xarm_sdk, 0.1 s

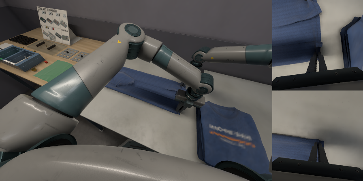R 623 -284 17, 0 0 -100, -26 -97 0, 6. L 406 -229 17, 0 0 -100, -26 -97 0, 8. Base. Camera 127 8 564, 58 9 -81, 14 -99 0
right.set_servo_cartesian([623.3, -283.7, 16.8, -179.8, 0.2, -15.1])
right.set_gripper_position(42)
left.set_servo_cartesian([405.9, -228.6, 17.1, 179.9, 0.0, -14.9])
left.set_gripper_position(55)
base.move(0.0, 0.0, 0.0)

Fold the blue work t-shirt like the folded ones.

right.set_servo_cartesian([623.7, -280.6, 13.6, -179.7, 0.3, -15.1])
right.set_gripper_position(43)
left.set_servo_cartesian([407.0, -224.6, 14.1, 180.0, -0.1, -14.9])
left.set_gripper_position(29)
base.move(-0.2, -0.1, 0.0)
